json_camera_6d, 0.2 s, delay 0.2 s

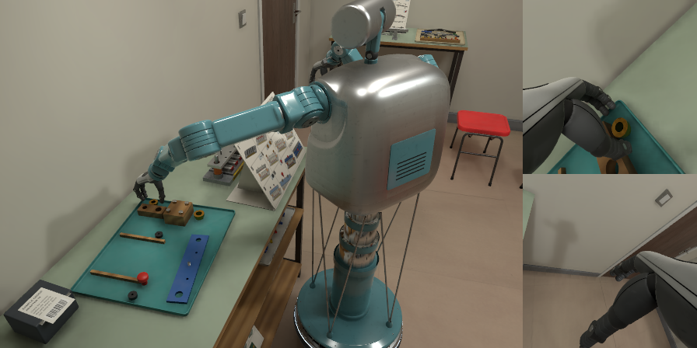R 254 -384 1705, 3 82 57, -50 -48 72, 96, tips 15 -12 123, 21 106 124, 4 106 125. L -391 86 1409, 3 82 57, 94 18 -30, 58, tips 16 -10 125, 24 -83 126, 6 -82 126. Base. Camera 898, -3 -82 -57
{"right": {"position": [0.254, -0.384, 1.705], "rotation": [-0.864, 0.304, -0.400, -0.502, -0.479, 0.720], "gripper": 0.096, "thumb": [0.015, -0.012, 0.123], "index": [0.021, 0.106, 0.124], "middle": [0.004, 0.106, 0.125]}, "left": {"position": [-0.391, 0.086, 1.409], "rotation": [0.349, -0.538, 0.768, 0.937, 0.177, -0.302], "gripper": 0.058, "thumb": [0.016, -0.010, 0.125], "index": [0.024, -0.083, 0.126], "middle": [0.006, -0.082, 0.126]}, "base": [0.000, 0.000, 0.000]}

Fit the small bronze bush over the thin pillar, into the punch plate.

{"right": {"position": [0.254, -0.384, 1.705], "rotation": [-0.864, 0.304, -0.400, -0.502, -0.479, 0.720], "gripper": 0.096, "thumb": [0.015, -0.012, 0.123], "index": [0.021, 0.106, 0.124], "middle": [0.004, 0.106, 0.125]}, "left": {"position": [-0.389, 0.099, 1.417], "rotation": [0.356, -0.536, 0.766, 0.934, 0.175, -0.312], "gripper": 0.045, "thumb": [0.015, -0.015, 0.124], "index": [0.023, -0.076, 0.125], "middle": [0.006, -0.076, 0.125]}, "base": [0.000, 0.000, 0.000]}
